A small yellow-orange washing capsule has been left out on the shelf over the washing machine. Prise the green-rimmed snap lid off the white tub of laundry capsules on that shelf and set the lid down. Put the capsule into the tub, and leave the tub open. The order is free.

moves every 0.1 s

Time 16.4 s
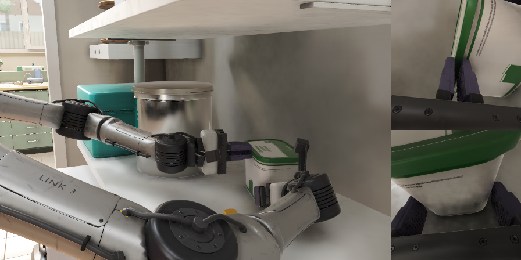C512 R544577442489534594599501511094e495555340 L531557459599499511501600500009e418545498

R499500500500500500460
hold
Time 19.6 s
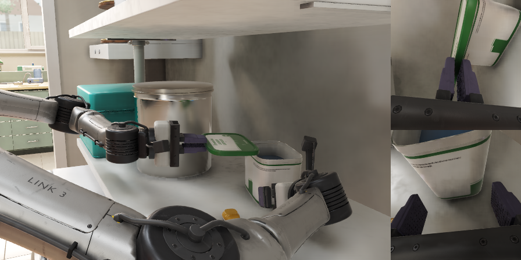C512 R545573432489535593599501511094e495553332 L502551452599503514497600499009e409543510

R485479482492500499500 L451510485499498502500e488512506
R473482486488500499500 L451513485500498502500e489515504
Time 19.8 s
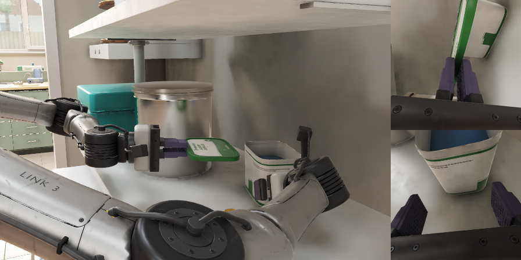C512 R541568428490542590599501511094e495549326 L491554449599505516496600499009e406546511

R464487490485499498500 L452514485500498502500e490517501
R460491491483499498500 L454514484500498502500e492519498
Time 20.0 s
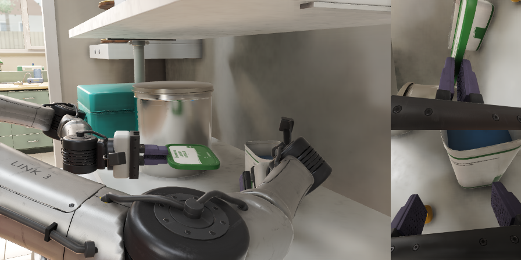C512 R532565427490552585599501511094e495543320 L481557446598506517494600498009e404549512

R461490491483500498500 L454513484500497502500e494519495
R465492494482500498500 L453512483e494520493
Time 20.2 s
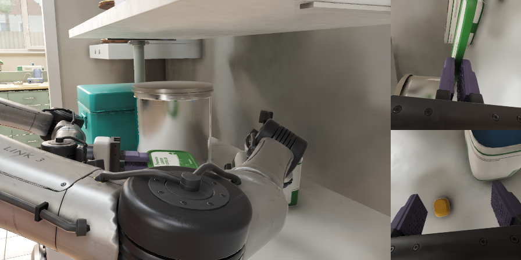C512 R524563425491563577599501510094e496536316 L471559443598507519493600499009e402553511

R472495497482499499500 L454511484499498501500e495520492
R482498502482499499500 L462509489499498502500
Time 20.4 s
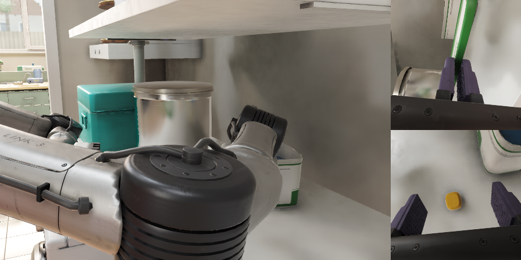C512 R518563425491573568599501511094e497531316 L461562439598509520491600497009e401557510

R490500506483500498500 L473506492
R493501508483500498500 L486502495
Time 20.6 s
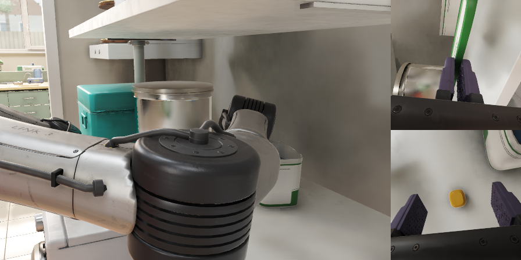C512 R517563426493581559599501510094e498529320 L456563438597510521491600497009e400561508

R494504507483499498500 L495501498
R495510505485500498500
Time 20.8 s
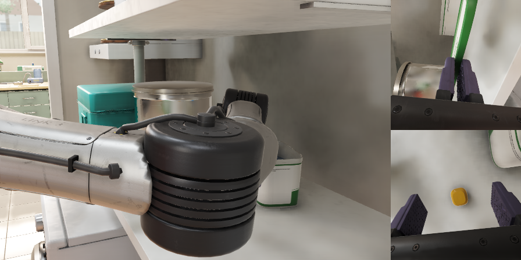C512 R515564428494587548599501511094e500527326 L455563438597510521491600497009e400561508

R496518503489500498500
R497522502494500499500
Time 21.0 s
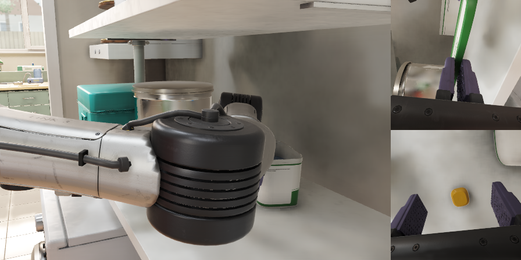C512 R515568428495591542599501511094e501526329 L455563438597510521491600497009e400561508

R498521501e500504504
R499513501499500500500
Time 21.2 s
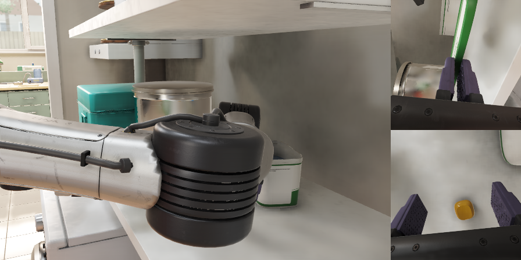C512 R514572429495591541599501510094e501528330 L455563438597509521491600497009e400561508

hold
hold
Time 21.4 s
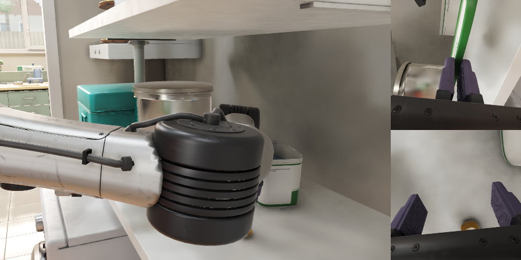C512 R514573429495591540599501510094e501528331 L455563438597509521491600497009e400561508

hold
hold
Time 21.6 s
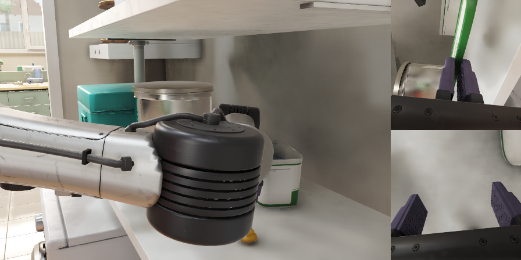C512 R514573429495591540599501510094e501528331 L455563438597510521491600497009e400561508

R500500500
R500500499500500500484
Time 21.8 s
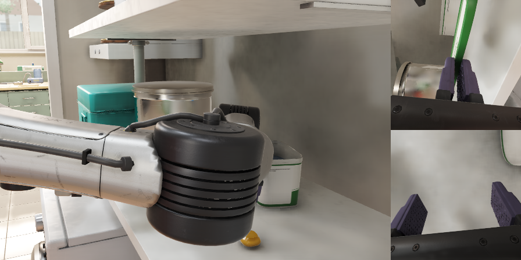C512 R514573429495591540599501510094e501528331 L455563438597510521491600497009e400561508

R502500492
R506500482
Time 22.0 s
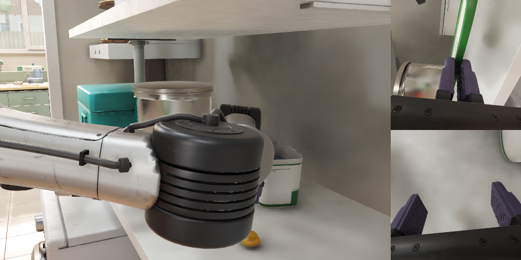C512 R515573427495591540599501510089e501527330 L455563438597510521491600497009e400561508

R509502470
R510504460
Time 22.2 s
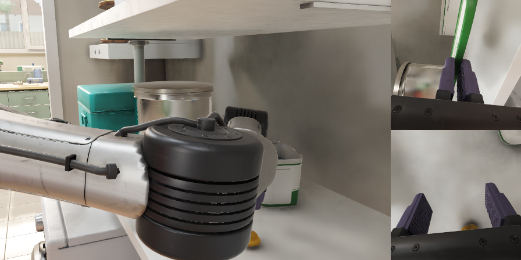C512 R517573419495591540599501510078e500527324 L455563438597510521491600497009e400561508

R510506458
R510509462 L500500500
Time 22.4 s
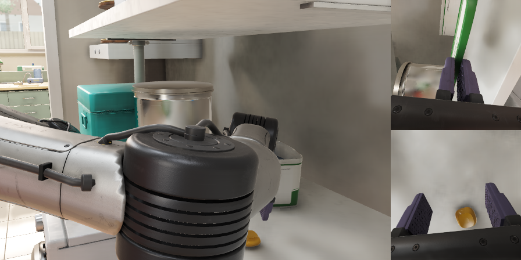C512 R519575410495591541599501510078e497528316 L455563438597510521491600497009e400561508

R509512474
R506514485
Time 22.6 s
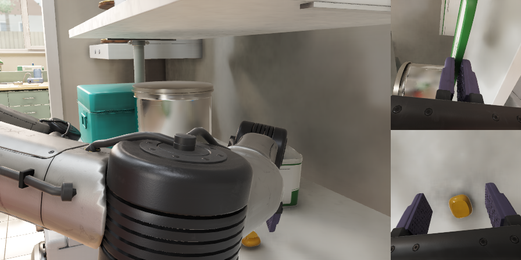C512 R521577405495591541599501510078e495528311 L455563438597510521491600497009e400561508

R503513494
R501510498
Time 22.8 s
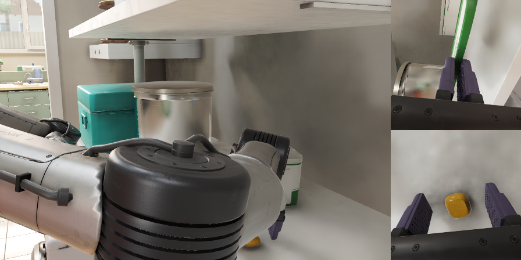C512 R521580404495591541599501510078e495529311 L455563438597510521491600497009e400561508

R500506500
hold
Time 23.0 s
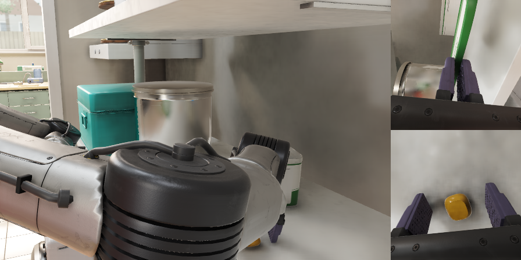C512 R521581404495591540599501510078e495530311 L455563438597510521491600497009e400561508

hold
R500499500500500500493
hold
